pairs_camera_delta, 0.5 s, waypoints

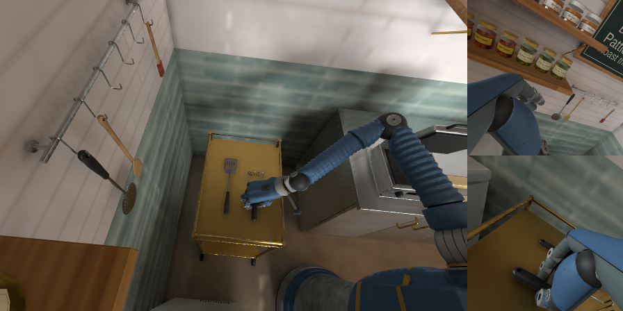R 109 255 1122, -8 50 86, -99 -10 -4, 17, tips 26 52 198, 42 96 200, 11 94 200, -19 64 103. L 157 334 117, -8 -47 88, 100 -5 6, 154, tips 26 17 196, 37 -167 199, 7 -168 200, -22 -169 194. Camera 1974, 8 -50 -86

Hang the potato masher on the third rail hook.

R: position x=+2 y=-18 z=-30 rotation rx=+1.0 ry=-1.7 rz=+1.2 grip=-15 thumb thumb_x=+3 thumb_y=+28 thumb_z=-8 index index_x=-2 index_y=-14 index_z=-4 middle middle_x=-1 middle_y=-11 middle_z=-5 ring ring_x=+0 ring_y=+1 ring_z=-9 | L: position x=+0 y=+0 z=+0 rotation rx=+0.1 ry=+0.0 rz=+0.0
